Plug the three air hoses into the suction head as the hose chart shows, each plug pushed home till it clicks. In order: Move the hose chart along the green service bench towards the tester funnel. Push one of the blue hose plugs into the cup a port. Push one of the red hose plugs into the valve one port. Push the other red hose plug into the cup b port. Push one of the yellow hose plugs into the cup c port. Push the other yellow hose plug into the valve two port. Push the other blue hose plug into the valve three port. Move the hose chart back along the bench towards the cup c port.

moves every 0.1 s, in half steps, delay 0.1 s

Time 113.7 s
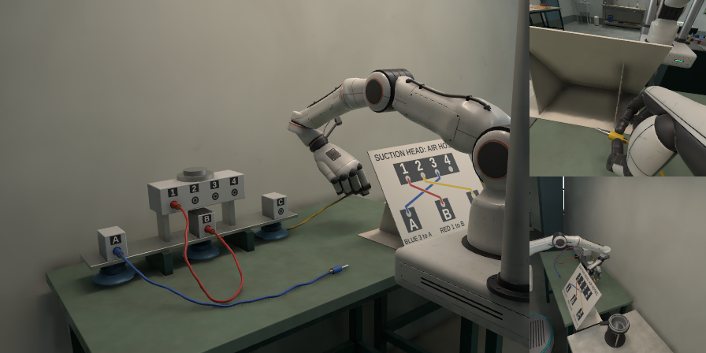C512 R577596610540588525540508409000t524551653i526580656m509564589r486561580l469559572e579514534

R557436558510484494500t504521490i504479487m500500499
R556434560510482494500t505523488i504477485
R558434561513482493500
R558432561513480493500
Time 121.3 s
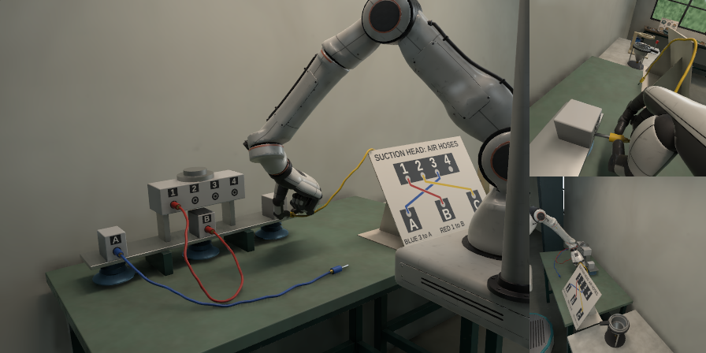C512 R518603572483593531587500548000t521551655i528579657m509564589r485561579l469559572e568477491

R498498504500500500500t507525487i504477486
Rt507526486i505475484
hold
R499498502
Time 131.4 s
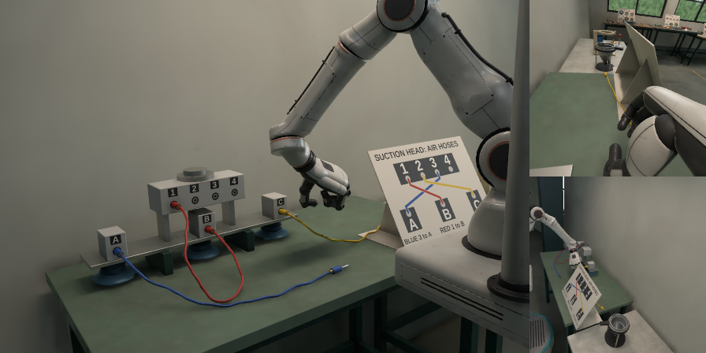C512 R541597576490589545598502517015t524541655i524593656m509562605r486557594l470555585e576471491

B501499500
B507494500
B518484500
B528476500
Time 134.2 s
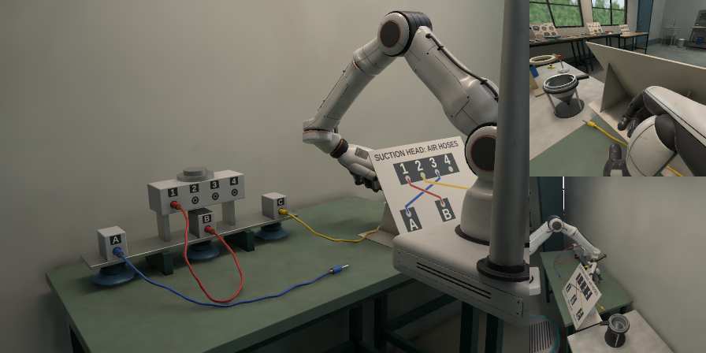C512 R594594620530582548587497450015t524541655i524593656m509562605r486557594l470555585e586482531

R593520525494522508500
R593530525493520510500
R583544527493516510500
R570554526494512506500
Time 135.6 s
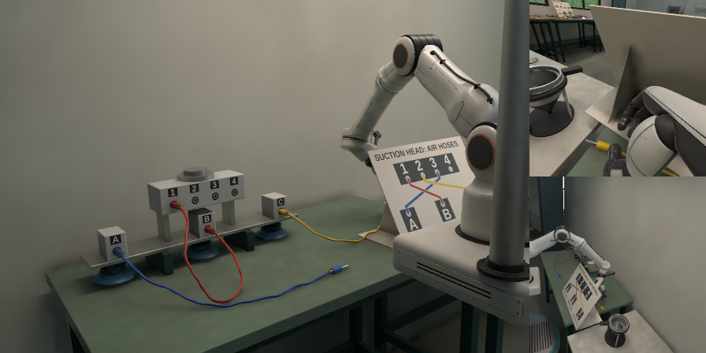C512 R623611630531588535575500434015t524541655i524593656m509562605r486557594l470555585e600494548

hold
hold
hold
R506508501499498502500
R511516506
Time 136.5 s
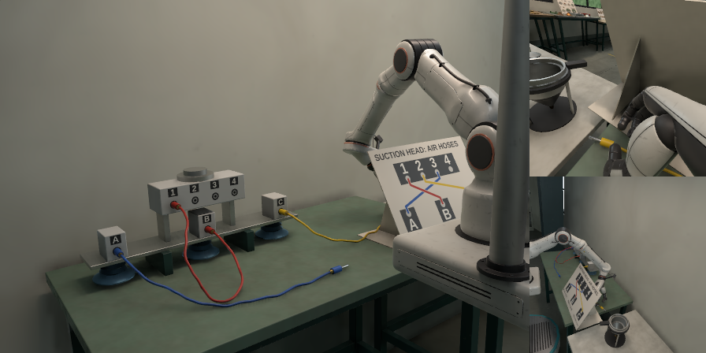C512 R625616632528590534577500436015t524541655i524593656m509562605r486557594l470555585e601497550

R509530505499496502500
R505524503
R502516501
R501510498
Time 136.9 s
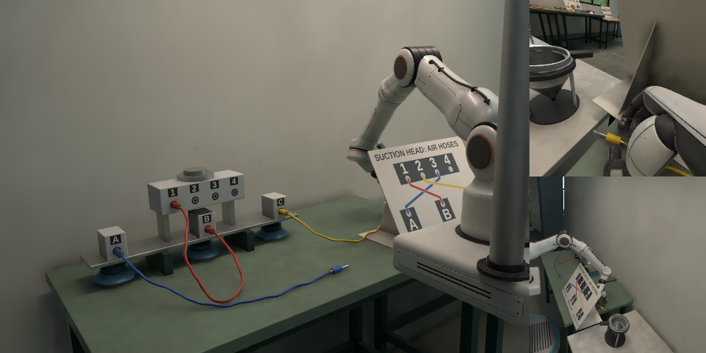C512 R627623634526591533578500438015t524541655i524593656m509562605r486557594l470555585e602501553

R501504498
hold
hold
Rt500504501i500496501
R502500496
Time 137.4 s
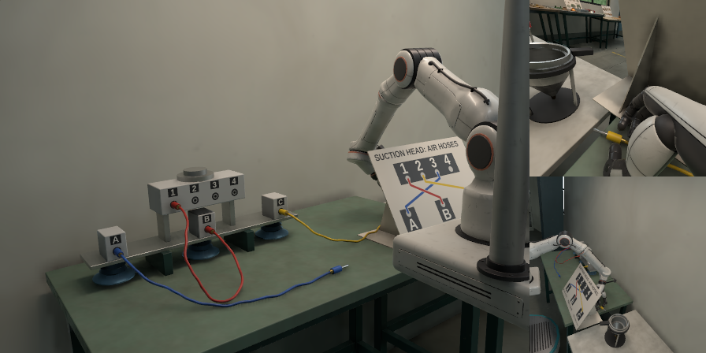C512 R627624634526591533578500438015t524541654i524593656m509562605r486557594l470555585e601502553

Ri500496500
Rt500503500i501495500
Ri501495500
R501500498i501495500
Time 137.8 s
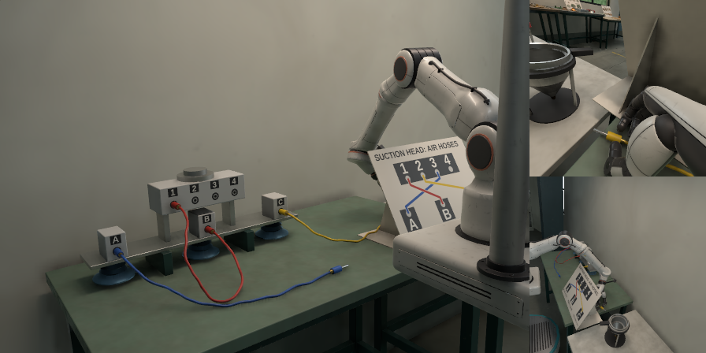C512 R627624634526591533579500438009t525545655i525589657m509562605r486557594l470555585e602502553

Rt499503500i500495500
Ri500495500
Rt499503500i500495500
Rt500499500i500498500
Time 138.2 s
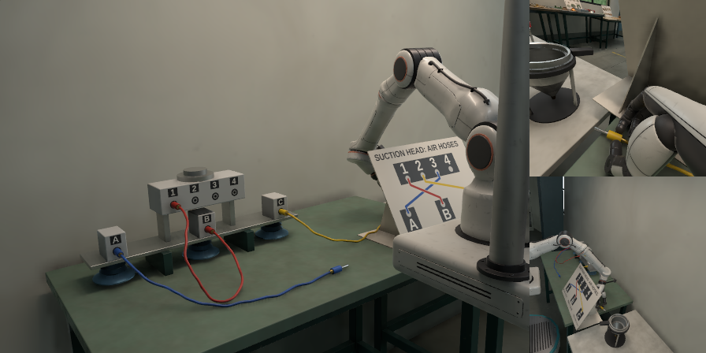C512 R627624634526591533578500438003t525548655i526583657m509562605r486557594l470555585e601502553

Rt500504498i501495497m500500498r500500498l500500499
R501502498t501510495i502490494m500499495r500500496l501500496
Rt502515493i503486492r500500496
Rt501513495i502489494m500500495r500500496l501501496
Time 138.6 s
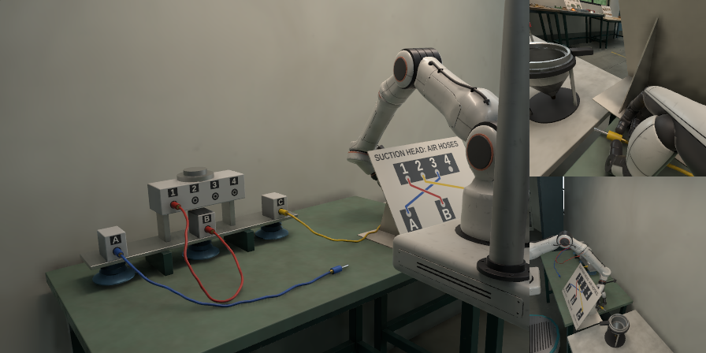C512 R627624634526591533578500438001t525548654i526580656m509562603r486557592l470555583e601502553

Rt501514495i502488494m500500495r500500496l501501496
Rt501512496i501490495r500501496
Rt501513495i502488494m500500496r500501496l500501497
Rt502513494m500500496r500501496l500501497
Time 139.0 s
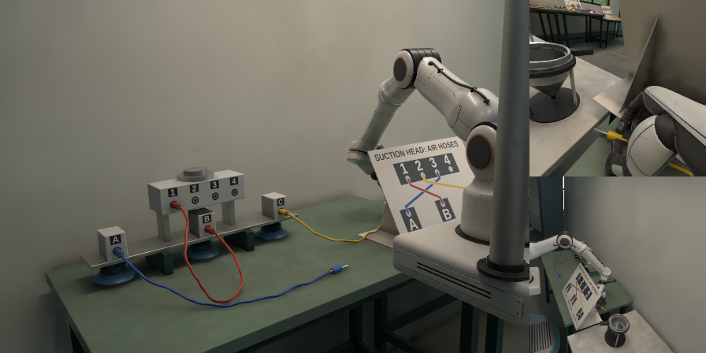C512 R627624634526591533578500438000t525550654i526580656m509561597r486557587l470556578e601502553

Rm500500496r500501496l500501497
R501492498t503520490i504482489m500501496r500501496l500501497
R501482498t503522489i505480488m500501497
R497462496t503523489i505479488m500501497r499502498l500501498
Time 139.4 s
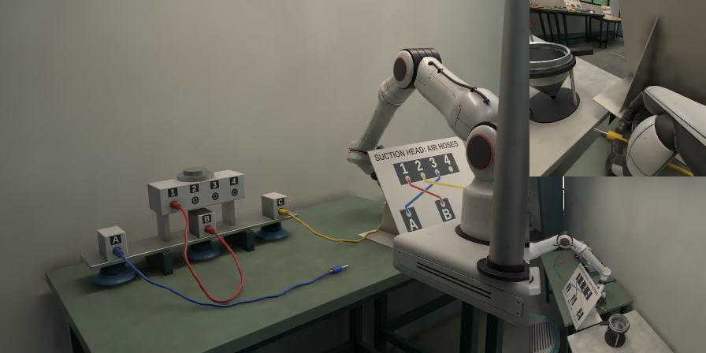C512 R627624634526591533578500438000t525550653i526580656m509562592r486558582l470558575e602502553

R491438491498502499500t502518492i503483491m500501497r499501497l500501498
R468430478498504495500t502513495i503486494m500501497r499501497l500501498
R438440462497506489500t502514494i503486493m500502498r500502498l500501498
R416454450497506485500t502517492i503483490m500501500l500501500
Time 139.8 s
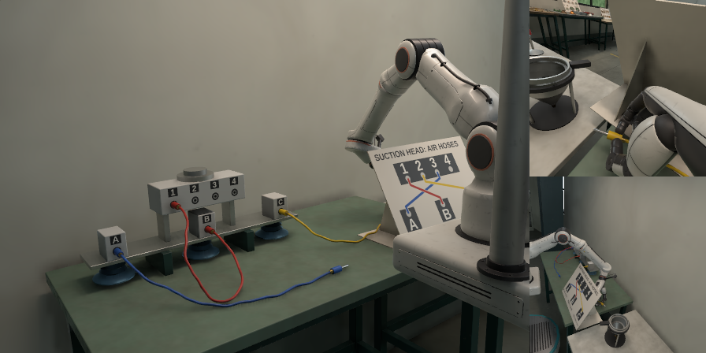C512 R624613632528590532578499437000t524551654i526580656m509563588r486560579l469559572e601495549

R408464448499506481500t503519490i503481488
R407470445501506482500t504522489i505479487m500500501
R407472445501506482500t504524487i505477485r499500500
R408472444503502481500m500500501
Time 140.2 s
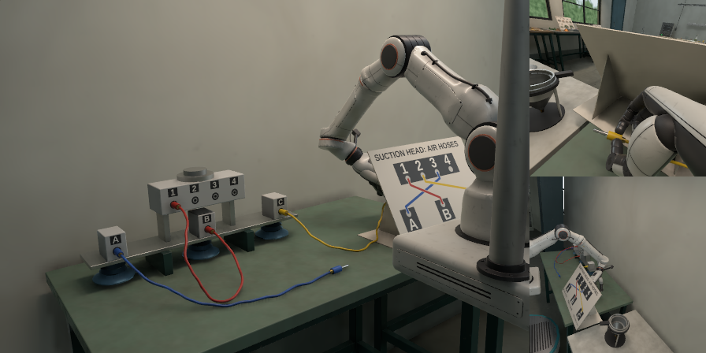C512 R606604621539587530574489434000t524551654i526580656m509564588r486561579l468560572e590494544

R408474439507498483500
R411474438508496486500l501499500
R411472441509492487500
R412472439512488491500
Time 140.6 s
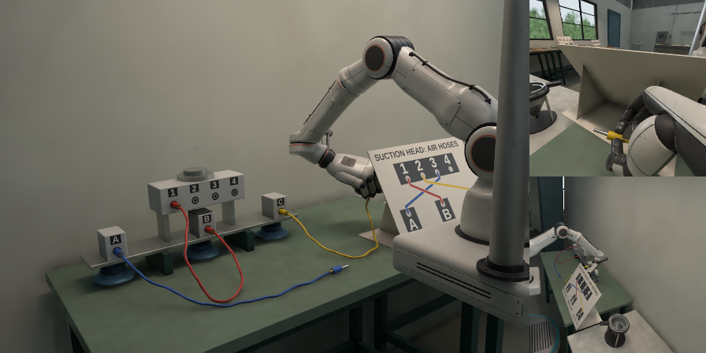C512 R587598608549580534573483434000t524551654i526579656m509564589r485561579l468560572e578494537

R413472433512486495500
R421470432512484499500t503521489i504479487
R425466432512482502500t504524488i505477486
R429464430509478505500
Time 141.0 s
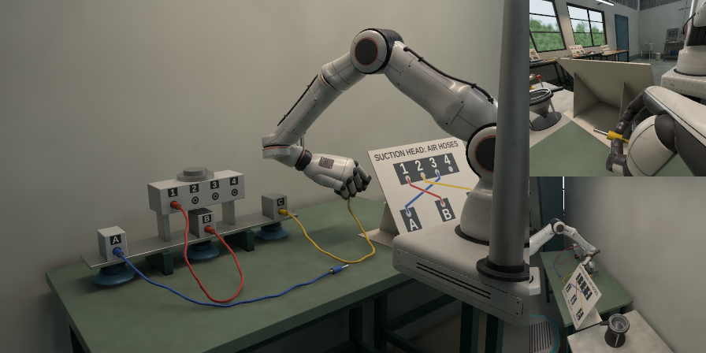C512 R568591595548574547579486441000t524551654i526579656m509564589r485561579l468559572e569490525

R431466426507474504500
R431470426507472504500t504524487
R426476426505470503500
R427480429501468503500
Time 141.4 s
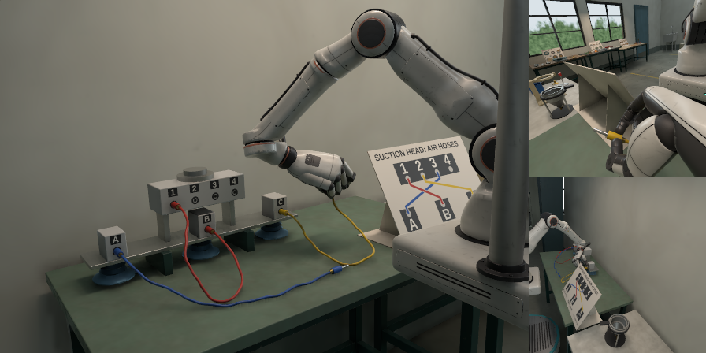C512 R551584580536571561590492457000t524551654i526579656m509564589r485561579l468559572e567482510

R426486431498468504500
R425490432495468504500
R422494433494466506500
R423496436492466507500
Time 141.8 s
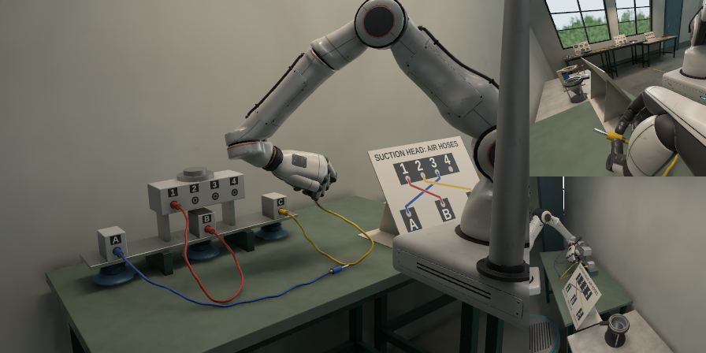C512 R533581565519572567598493480000t524551654i526579656m509564589r485561579l468559572e565478498

R425496437487466507500
R425496437485468508500
R425496437482468508500
R425496437480468507500
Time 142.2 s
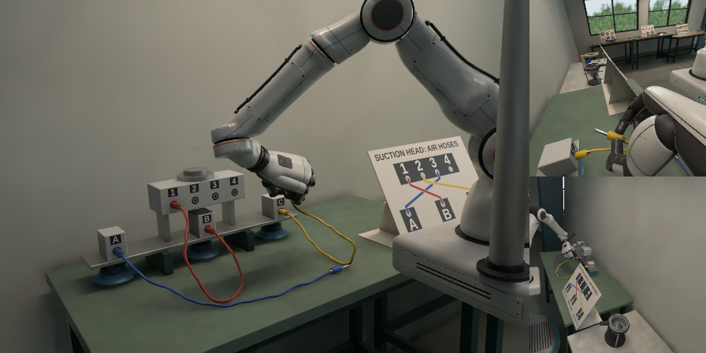C512 R515581551499577564600497505000t524551654i526579656m509564589r485561579l468559572e565476488

R427496438477470508500
R425496437475470509500
R427496438476472507500
R424496434476472507500
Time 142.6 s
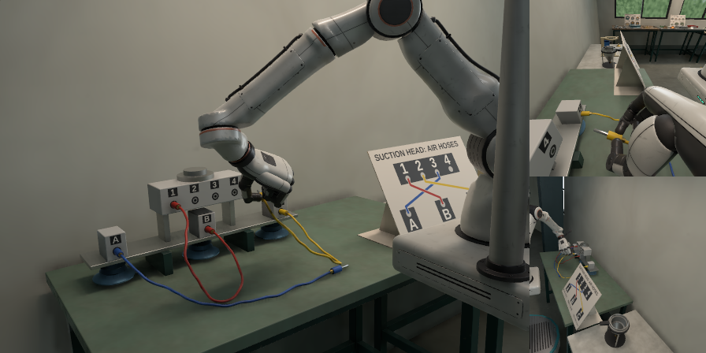C512 R497581536482585549596505528000t524551654i526579656m509564589r485561579l468559572e566474483

R421498435475472509500
R417498447477474508500
R412496464477476508500
R422496490483482507500
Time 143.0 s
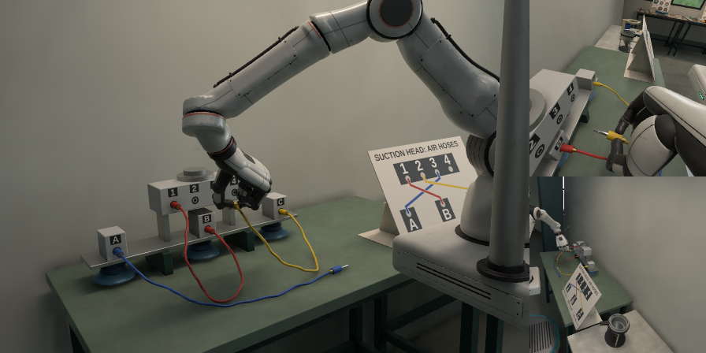C512 R479581521470591530589514544000t524551654i526579656m509564589r485561579l468559572e564476480

R449498523
R475500534
R492498523
hold
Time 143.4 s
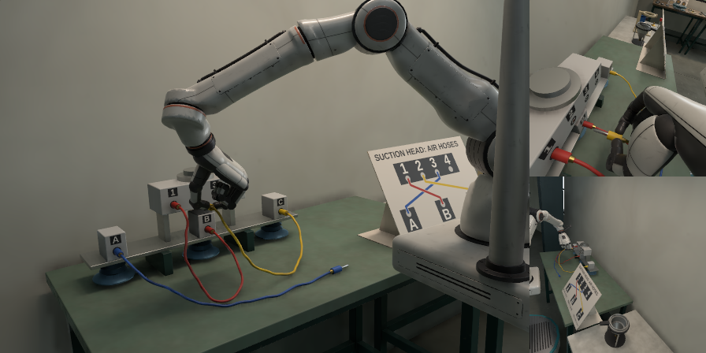C512 R466581522467592521585519549000t524551654i526579656m509564589r485561579l468559572e558481482

Rt504520490i504481488m500500499
Rt503516493i503484491m500501497r500502498l500501499
Rt503512495i502488494
Rt503510495i502489494m500500499r500501499
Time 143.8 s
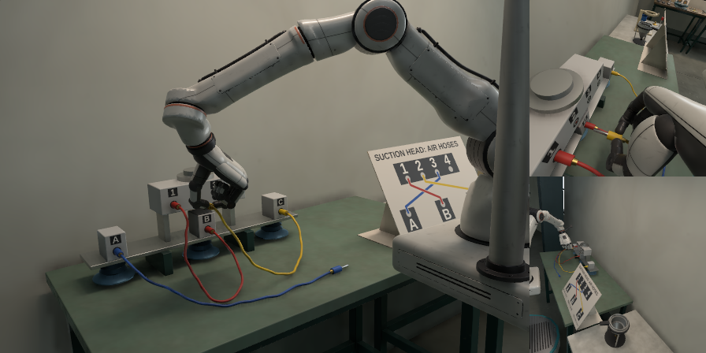C512 R466581523466592521584520550000t524551654i526580656m509565588r485561579l468559572e559481482

R504498502m500499501l501500501
hold
Rm500500502r500499501l501499501
hold
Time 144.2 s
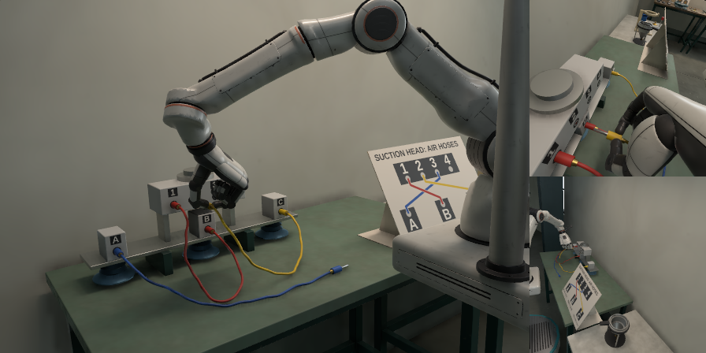C512 R466581523466592521584520550001t525550654i526579657m509564588r486562578l468560571e559481482

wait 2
R500498504500498500500
R497498510
R496498516497498501500
R494498520497496501500
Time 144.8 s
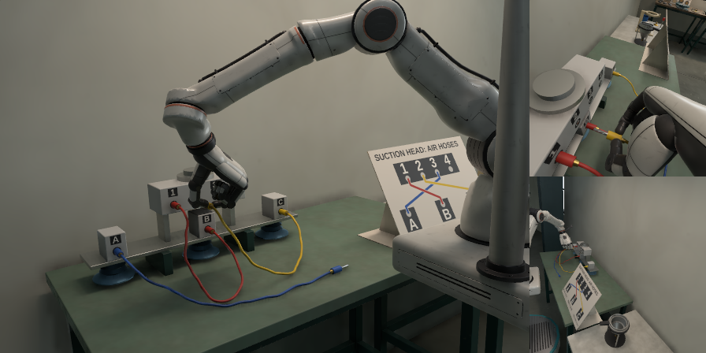C512 R465581524466592520584520550001t525550654i526580657m509565589r486561579l468559572e558481482

R493498521498496499500
R492498519498496499500
R491498518
R492498519500498500500
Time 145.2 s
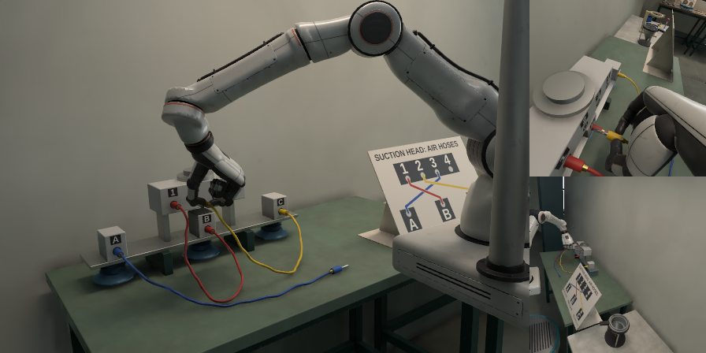C512 R463581528466592518583520552001t525550654i526580657m509565589r486561579l468559572e557483484

R494498515
R494496511
R496498507
R499498506
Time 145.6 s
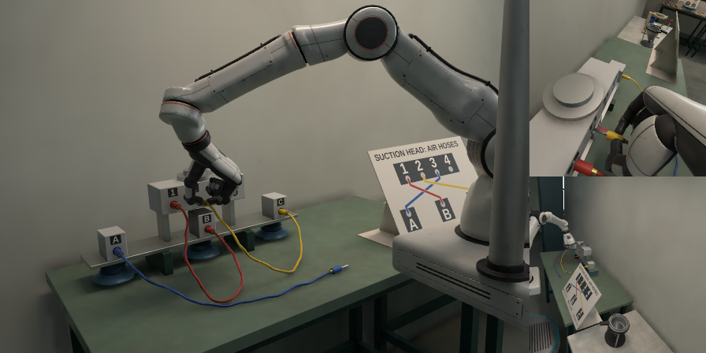C512 R461581532466593517582520553001t525550654i526580657m509565589r486561579l468559572e556485486

R501498503
hold
hold
hold
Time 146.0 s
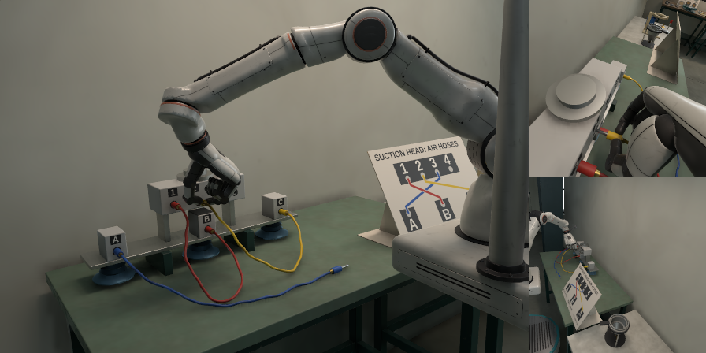C512 R461581532466592517582520553001t525550654i526579657m509565589r486561579l468559572e555485486

hold
hold
hold
hold
R501498503
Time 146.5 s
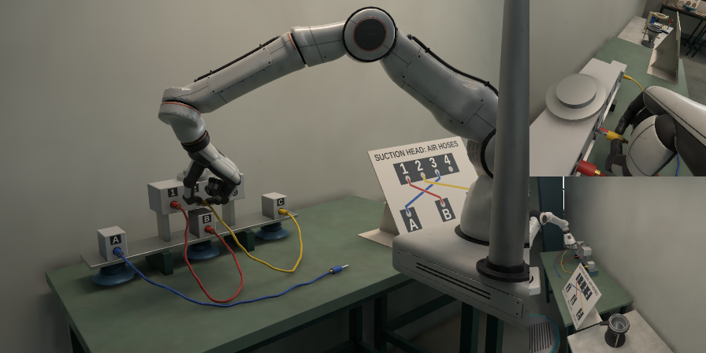C512 R461581532466592517582520553001t525550654i526579657m509565589r486561579l468559572e555485486

R497498505
R496498507
R496496507
R496496507
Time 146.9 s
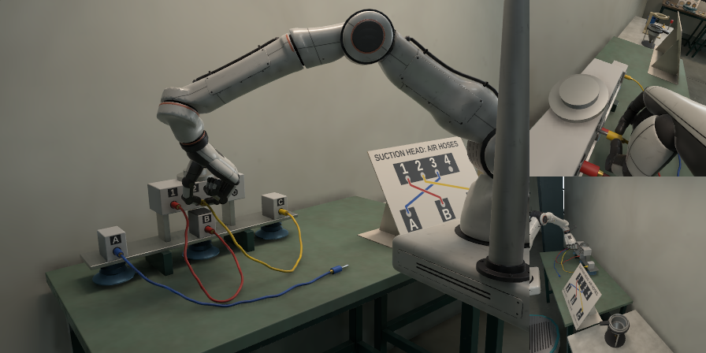C512 R460581533466593517582520553001t525550654i526580657m509565589r486561579l468559572e555486487

R497496510t502514494i503487492m500499500
R495498513t502516493i503485491
R492498514t503519492i504482490
R492498514t504521490i504480488
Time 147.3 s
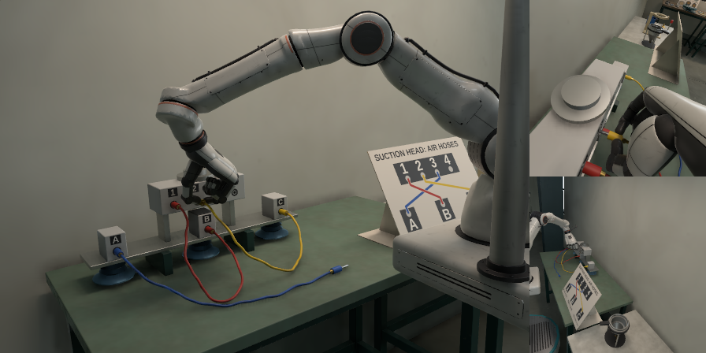C512 R459581534466592517582520553000t524550654i526579656m509564589r486561579l468559572e554487487

R492496514t505523488i505478486
R497496510t505524487
Ri505477486
hold
hold
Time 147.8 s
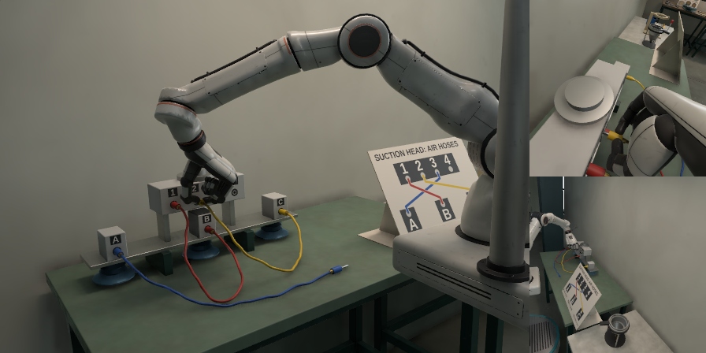C512 R458581535466592518583520553000t524551654i526579656m509564589r486561579l468559572e553488488

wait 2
R497496510
R496496512
R492496519
R486496526
R482496533
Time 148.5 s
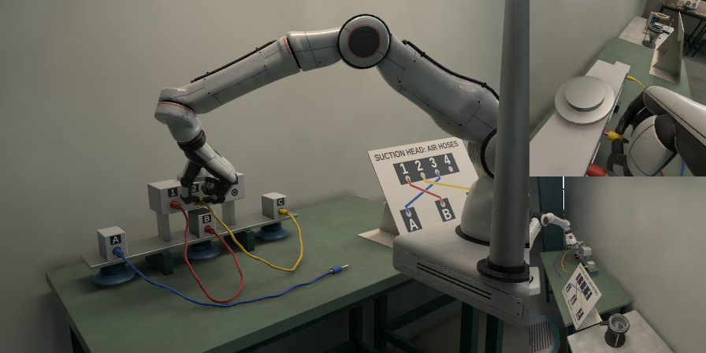C512 R458581536466592517583520553000t523551654i526580656m509564589r486561579l468559572e553488488

R482498533
R488498523
Rt506523488
R493496517
